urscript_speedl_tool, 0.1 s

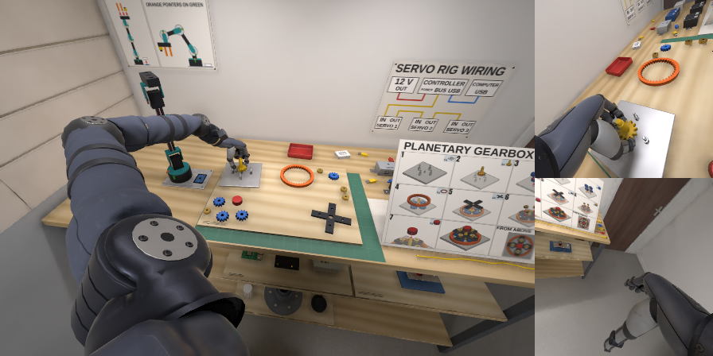R 534 279 -218, 0 100 0, 79 0 62, 96, tips 15 -12 123, 21 106 124, 4 106 125, -13 107 122, -28 104 102. L -102 493 662, 17 97 -17, -72 0 -70, 18, tips 15 -23 124, 16 -68 125, 6 -45 63, -10 -42 56, -22 -42 51. Base. Head 52 40. Camera 547, 0 64 77, 100 0 0

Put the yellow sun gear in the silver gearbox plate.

speedl(in_tool([0.000, 0.000, 0.000, 0.00, 0.00, 0.00]), a=5) # right
rq_move(0) # right
set_thumb([0.000, 0.000, 0.000]) # right
set_index([0.000, 0.000, 0.000]) # right
set_middle([0.000, 0.000, 0.000]) # right
set_ring([0.000, 0.000, 0.000]) # right
set_little([0.000, 0.000, 0.000]) # right
speedl(in_tool([-0.003, -0.001, 0.002, -0.01, 0.00, 0.05]), a=5) # left
rq_move(248) # left
set_thumb([0.000, 0.000, 0.000]) # left
set_index([0.000, 0.000, 0.000]) # left
set_middle([0.000, 0.000, 0.000]) # left
set_ring([0.000, 0.000, 0.000]) # left
set_little([0.000, 0.000, 0.000]) # left
set_base([0.000, 0.000, 0.00])
set_head([0.00, 0.00])
